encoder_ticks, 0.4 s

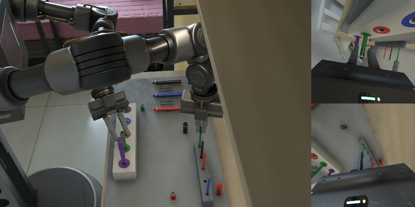R joints 119 26 -135 71 -69 34 -112, 627 -353 1030, 0 0 -100, 89 -45 0, 5. L joints 74 -8 -85 100 -36 -35 92, 404 -291 1001, 20 -85 -49, 97 23 0, 26. Torso joints 720. Base. Camera 382 -942 1742, 14 70 -70, 97 -24 -4
3399,2347,517,2856,1264,2433,770,5,2888,1958,1083,3186,1636,1654,3098,26,720,0,0,2048

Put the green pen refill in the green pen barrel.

3435,2333,506,2836,1236,2472,740,0,2888,1958,1083,3186,1636,1654,3098,26,720,0,0,2048
